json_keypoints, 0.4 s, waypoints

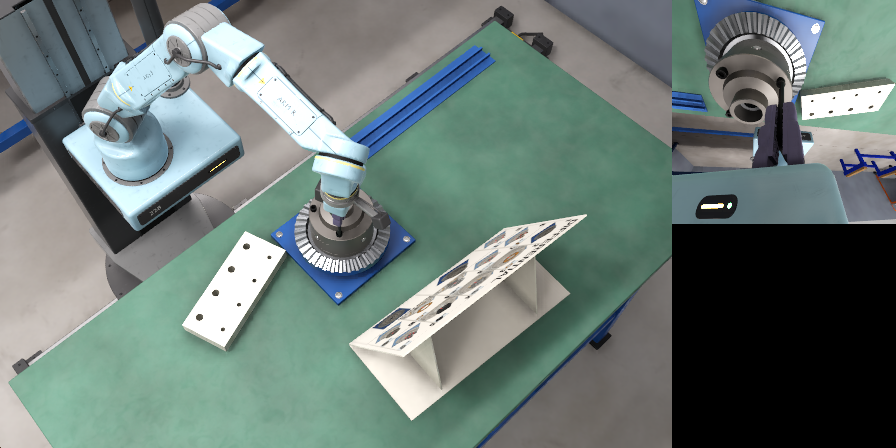R 603 158 194, -3 -4 -100, 42 -91 3, 5. Base. Camera 1176 -290 1453, -39 30 -87, 66 75 -4
{"arm": {"points": [606.9, 163.5, 313.9, 598.0, 169.7, 193.7, 608.5, 146.7, 194.4]}, "base": [0.0, 0.0, 0.000]}

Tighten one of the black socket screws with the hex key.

{"arm": {"points": [606.6, 165.4, 312.4, 598.5, 169.2, 192.3, 606.9, 151.0, 192.9]}}
